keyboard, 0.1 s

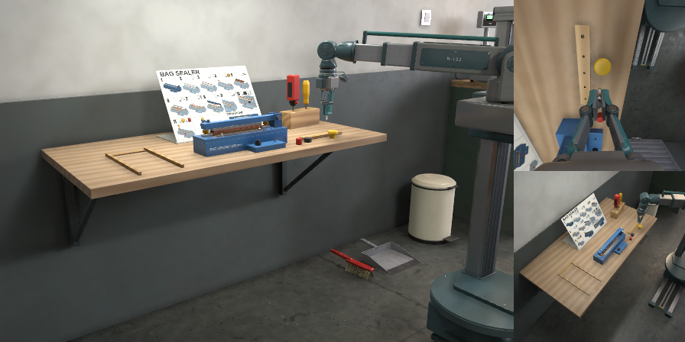R 264 298 1881, 0 100 0, 63 0 -77, 5. Base. Camera 1227, 0 27 96, 100 1 0

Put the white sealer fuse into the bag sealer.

> a12 r1 s12 e4 x5
